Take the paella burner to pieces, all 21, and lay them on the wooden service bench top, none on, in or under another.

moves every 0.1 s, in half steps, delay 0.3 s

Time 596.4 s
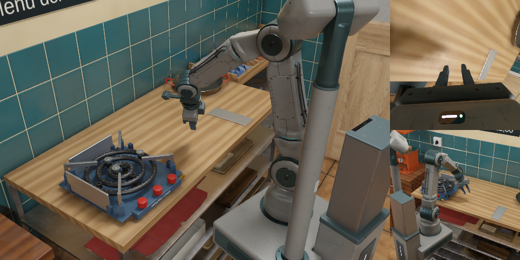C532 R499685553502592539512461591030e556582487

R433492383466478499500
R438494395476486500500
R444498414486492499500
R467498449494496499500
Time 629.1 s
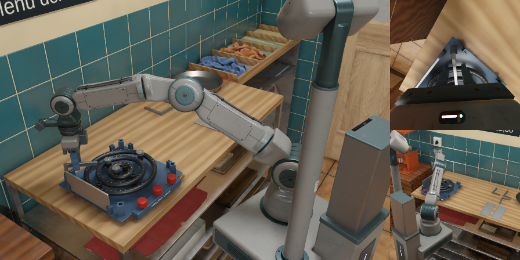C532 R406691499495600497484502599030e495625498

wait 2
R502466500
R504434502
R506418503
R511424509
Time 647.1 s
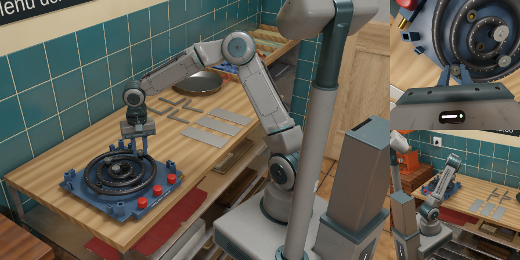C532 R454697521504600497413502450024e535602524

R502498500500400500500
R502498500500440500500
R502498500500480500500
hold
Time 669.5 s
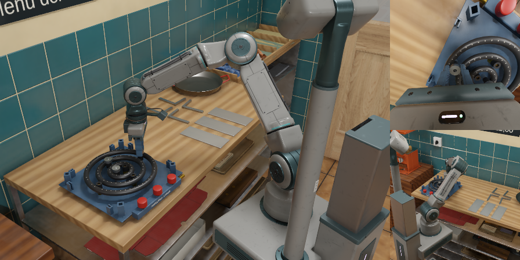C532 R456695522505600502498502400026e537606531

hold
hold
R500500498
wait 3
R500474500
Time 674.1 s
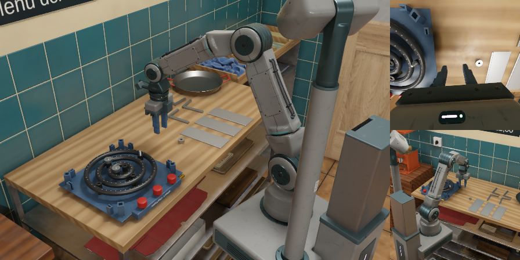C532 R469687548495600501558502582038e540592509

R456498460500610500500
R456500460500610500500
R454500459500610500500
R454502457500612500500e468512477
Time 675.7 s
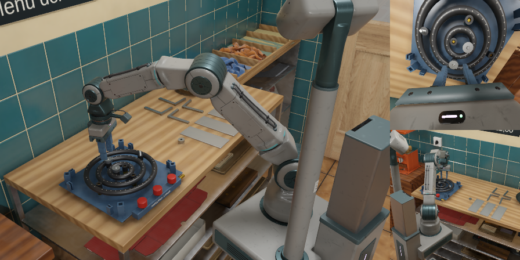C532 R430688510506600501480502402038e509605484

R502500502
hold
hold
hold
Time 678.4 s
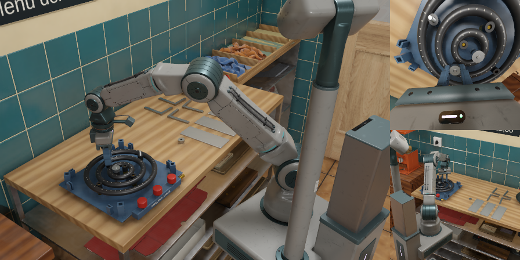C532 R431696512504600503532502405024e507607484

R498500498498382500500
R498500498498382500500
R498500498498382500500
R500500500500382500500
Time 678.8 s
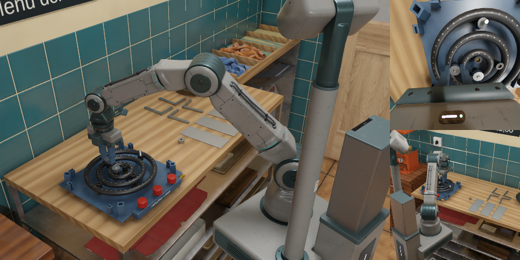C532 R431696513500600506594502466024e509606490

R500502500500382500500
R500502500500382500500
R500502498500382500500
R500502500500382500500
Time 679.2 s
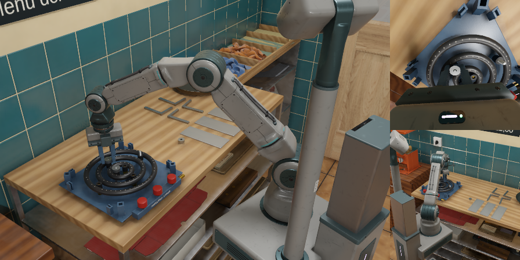C532 R429696514496600504591502542024e510606494

R500502500500382498500
R500502500500382498500
R500502500500382500500
R500502500500382500500
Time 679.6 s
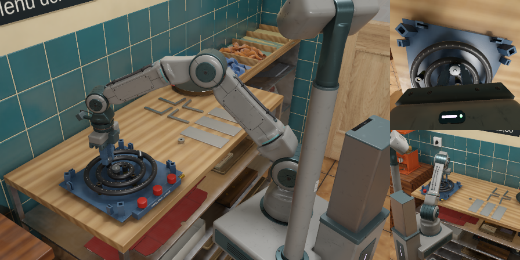C532 R428696513494600500524502597024e511607500

R500502502500382500500
R500502502500382500500
R500502502500382500500
R500502500500382500500e504518537
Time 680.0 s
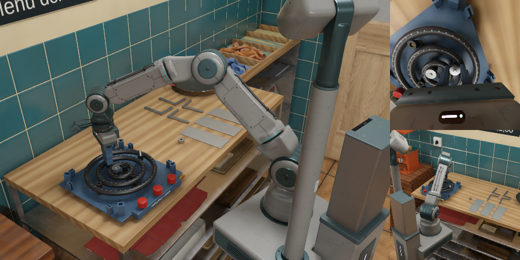C532 R427696512497600495431501572024e513609508

R500502502500382500500
R500502502500382500500
R498502502500382500500
R498502502500382500500
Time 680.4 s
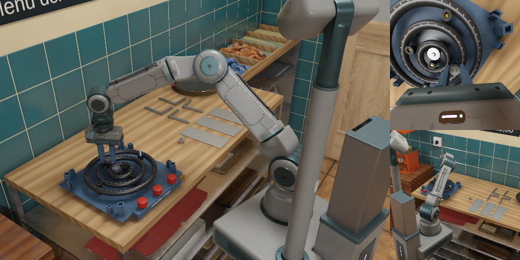C532 R428696510501600495400502502024e513611514

R498502502500382500500
R498502502500384500500
R498502502500388500500
R498502502500400500500
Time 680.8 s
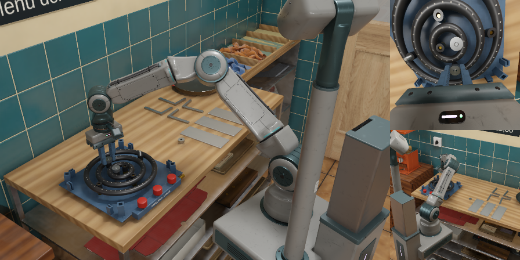C532 R430696510505600499445502417024e514616522

R498502502500440500500
R498502500500480502500
hold
hold
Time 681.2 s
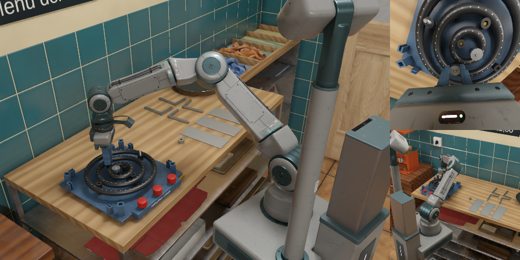C532 R431696511505600503510502401024e514620526

R498502500500500500514
R498502500500500500512
hold
hold
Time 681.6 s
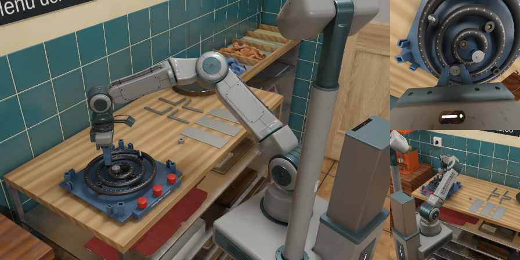C532 R431696511505600503511502401024e515620526

R500498500500510500500
R500500500500550500500
R500500500500594500500e500486484
R500500500500614500500
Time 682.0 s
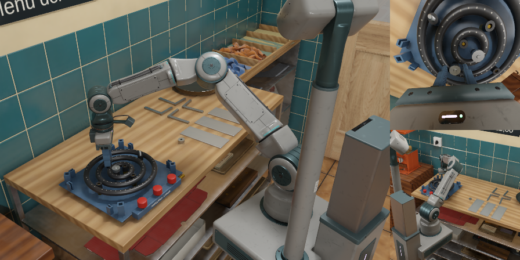C532 R430696511505600502509502400036e514620526

R500500502500618500500
R500500500500618500500
R500498500500618500500
R500500500500618500500
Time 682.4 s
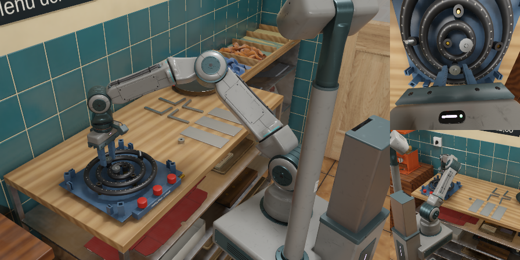C532 R429697511505600498436502424036e514616521

R502500500500618500500
R502500500500618500500
R500498500500616500500
R500498500500616500500
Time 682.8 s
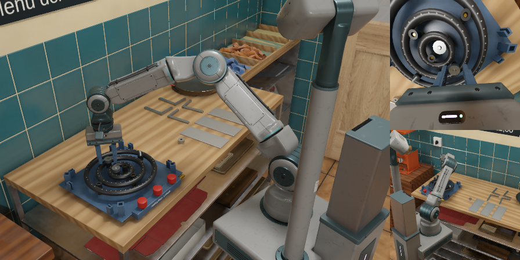C532 R428697511502600495400502491036e513613516

R502498500500618500500
R502500500500618500500
R500500500500618500500
R500500500500618500500
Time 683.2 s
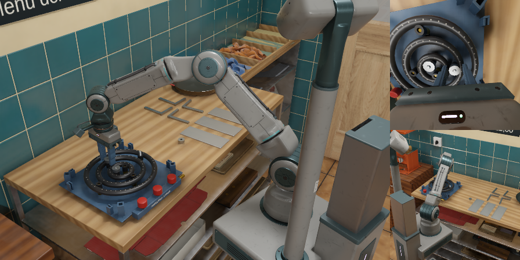C532 R428696512497600495439502579036e513609508

R500500500500618500500
R500500500500618500500
R500498500500616500500
R500498500500616500500
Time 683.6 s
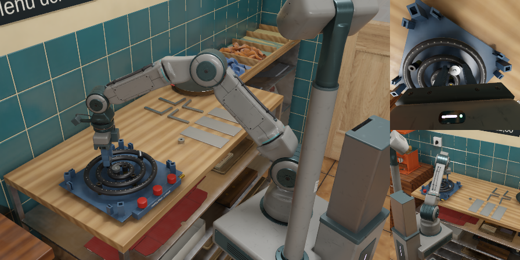C532 R428696513494600500524502597036e511607501

R500500500500618500500
R500502500500618500500e494498479
R500500500500618500500
R502500500500618500500
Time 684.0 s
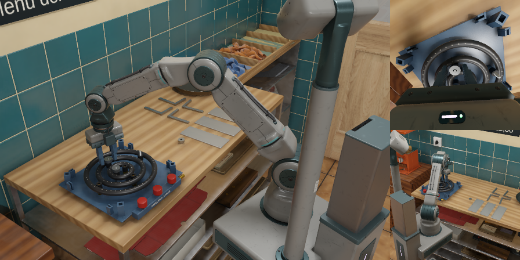C532 R429696514496600504585502552036e510607496

R500500498500618500500
R500500498500618500500
R500500500500616500500
R502500500500616500500
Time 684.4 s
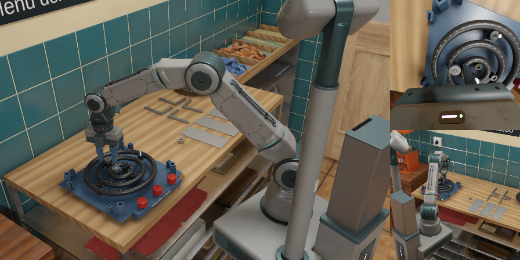C532 R430696513501600505590502456036e508606489

R500500500500616500500
R500500502500606500500
R500500502502590500484
R502500500502554500500
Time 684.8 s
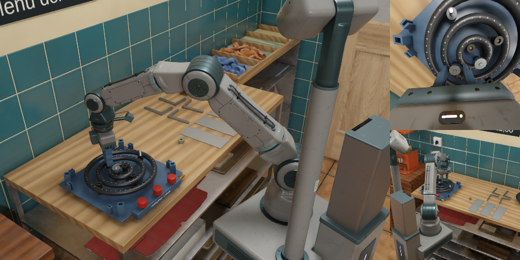C532 R431696511505600502522501403036e506607483

hold
hold
R502500500500492500500
R502500500500456500500
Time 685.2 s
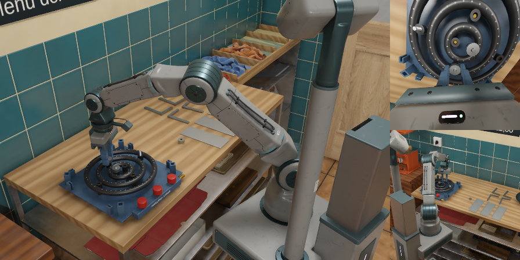C532 R430696511505600501480502402025e506608480

R502500500500416500500
R500500500498394500500
R500500500498386500500
R500500498500382500500
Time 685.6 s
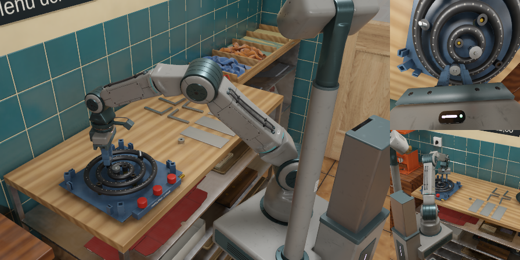C532 R431696511505600503512502401024e507607482

R500500498500382500500
R500500498500382500500
R500500498500382500500
R500500498500382500500
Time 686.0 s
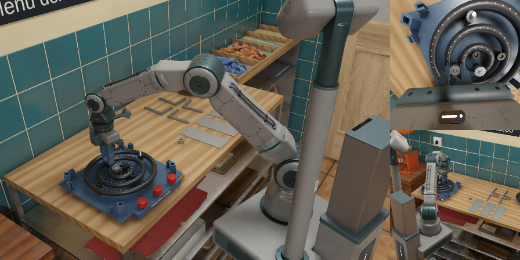C532 R431696512502600505578502437024e508606486

R500500500500382500500
R500500500500382500500
R500500500500382498500
R500500500500382498500
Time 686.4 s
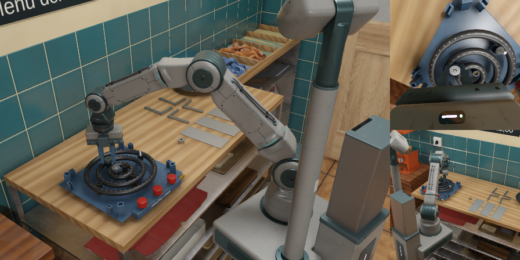C532 R430696514496600505595502532024e510606494

R500500500500382500500
R500500500500382500500
R500500500500382500500
R500500500500382500500
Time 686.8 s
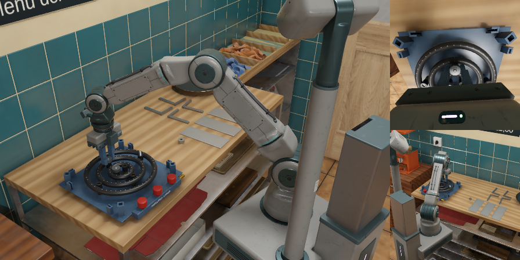C532 R428696513495600501544502590024e511607499

R500500500500382500500e504514537
R500500500500384498500
R500500500500384500500
R500500500500382500500
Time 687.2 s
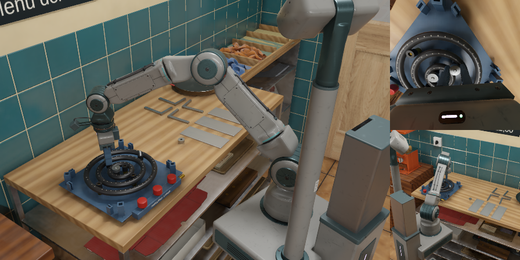C532 R427696512496600496448501585024e513609507

R500500500500382500500
R500500500500382500500
R500500500500382500500
R500500500500382500500
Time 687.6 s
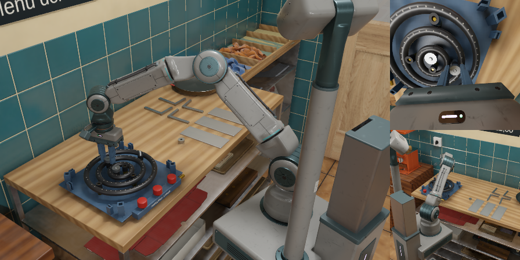C532 R428696511501600495401502514024e513611514

R500500500500382500500
R500500500500382500500
R500500500500384500500
R500500500500388500500
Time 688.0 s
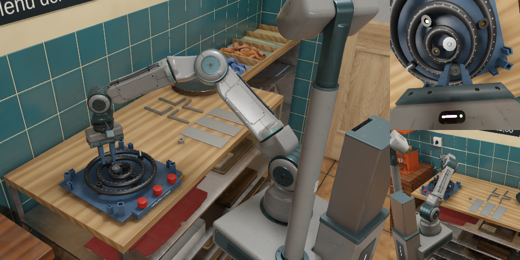C532 R429696510504600497420502440024e514614518

R500500500500400500500e499524530
R500500500500440500500
R500500500500480500500
hold
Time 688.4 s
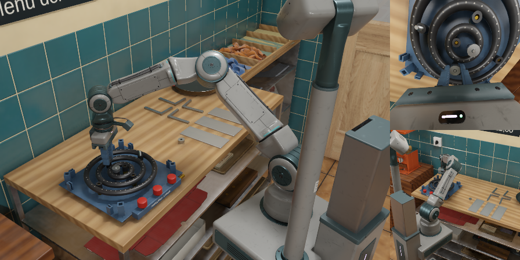C532 R430696511505600502502502400024e515619526

hold
R500500500500500500515
R500500500500500500512
hold
hold
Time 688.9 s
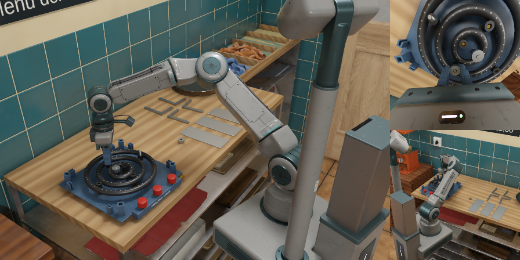C532 R431696511504600502511502401024e515620527

R500500500500526500500
R500500500500574500500
R500500500500606500500
R500498500500616500500
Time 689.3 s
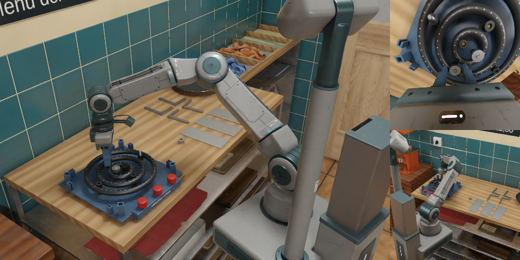C532 R430696511504600502511502401036e515620527

R500498500500618500500
R500500500500618500500
R500500500500618500500
R500500500500618500500
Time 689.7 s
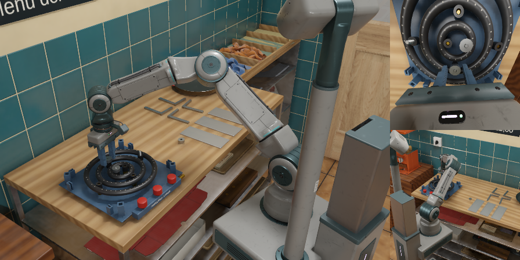C532 R430696511505600499445502417036e514616522

R500500500500618500500
R500498500500618500500
R500498500500618500500
R500500500500618500500
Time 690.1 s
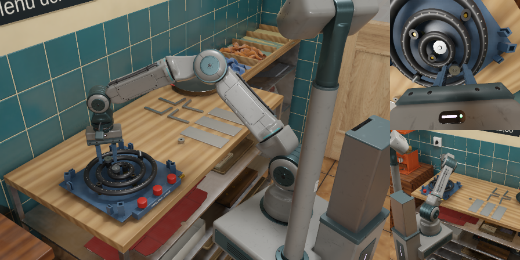C532 R428696511502600495400502491036e513612515

R500502500500616500500
R500500500500616500500e496494478
R502498500500618500500
R502500500500618500500
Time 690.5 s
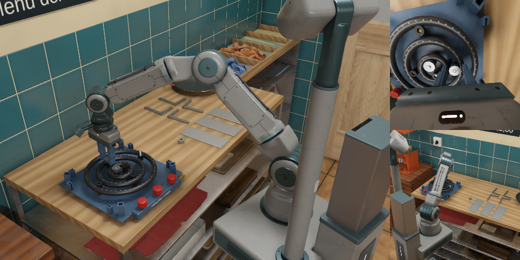C532 R427696512497600496439502580036e512609506

R500500498500618500500
R500500500500618500500
R500498502500618500500
R502498500500618500500
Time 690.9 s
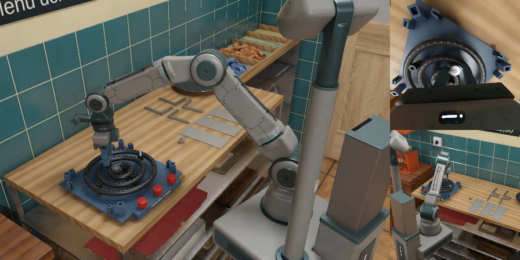C532 R428696513495600500524502597036e511607501

R500500498500616500500
R500500498500616500500
R500500500500618500500
R500500500500618500500
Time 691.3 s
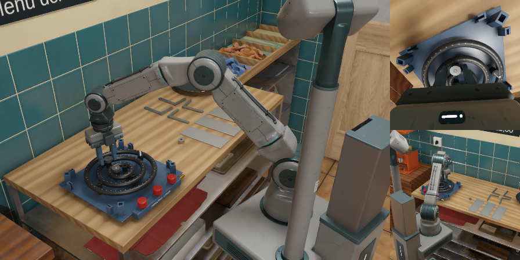C532 R429696514496600504586502552036e510607496

R500500500500618500500
R502500500500618500500
R502500500500618500500
R500500502500616500500
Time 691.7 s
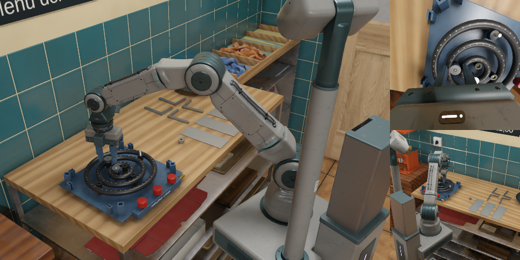C532 R430696513500600505594501466036e508607490

R500500500502610500500
R500500500502600500500
R500500500500572500485
R500502500500534500500
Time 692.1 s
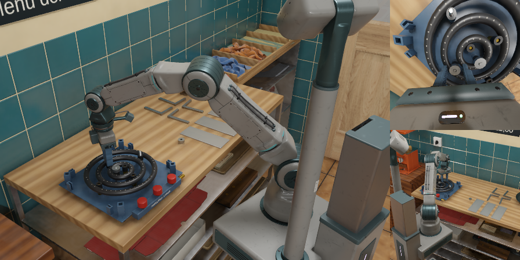C532 R431696512504600503533501405036e507607483

hold
hold
R500502500500476500500
R500500500500434500500
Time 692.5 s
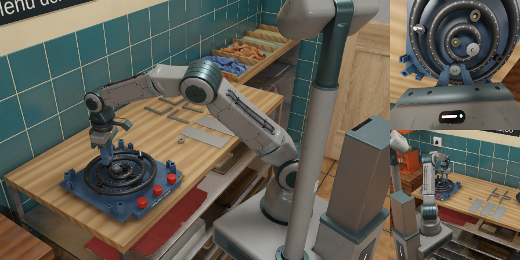C532 R430696511505600501479502402026e506608479

R500500500500402500500
R500500500500388500500
R500500502500384500500
R500500502500382500500
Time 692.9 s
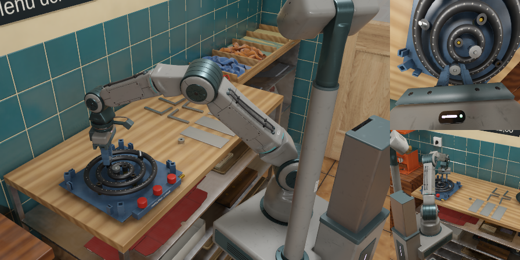C532 R430696511505600503512502401026e507607482

R500500500500382500500
R500500500500382500500
R500500500500382500500
R500500500500382500500
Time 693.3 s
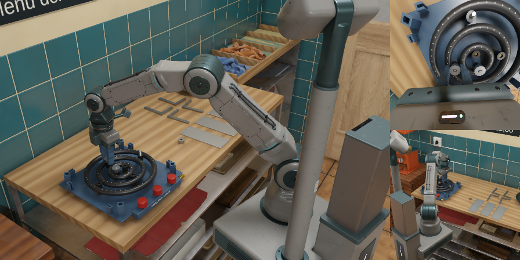C532 R430696512501600505584502446026e508606488

R498500500500382500500
R498500500500382500500
R498500500500382500500e506506537
R498500500500382500500
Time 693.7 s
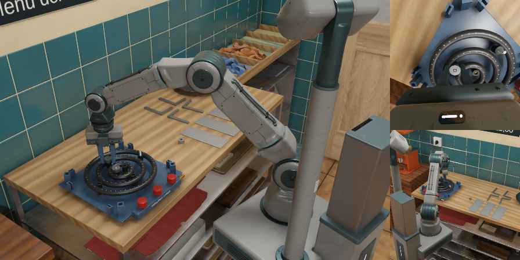C532 R430696513496600505595502532026e510606494

R498500500500382500500
R498500500500382500500
R500500498500382498500
R500500500500382498500
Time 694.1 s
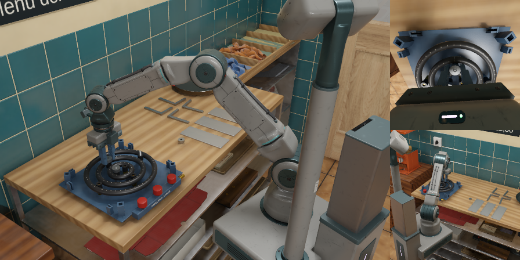C532 R428696513494600500534502594026e512607502

R500500500500384500500
R500500500498384500500
R500500500498382500500
R500500500500382500500
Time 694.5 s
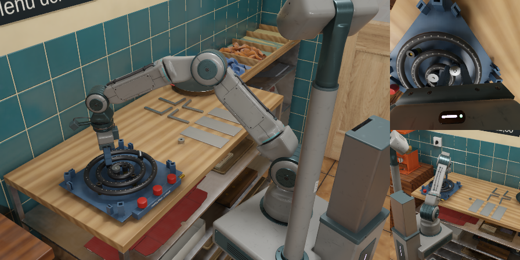C532 R427696512497600496448501586024e513609508

R500500500500382500500
R500500500500382500500
R500500500500382500500
R500500502500382500500
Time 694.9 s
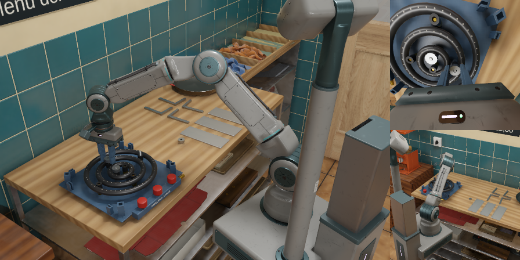C532 R428696511501600495403502525024e513611513

R498500502498382500500
R498500500498382500500e500524536
R498500500500386502500
R498500500500392502500
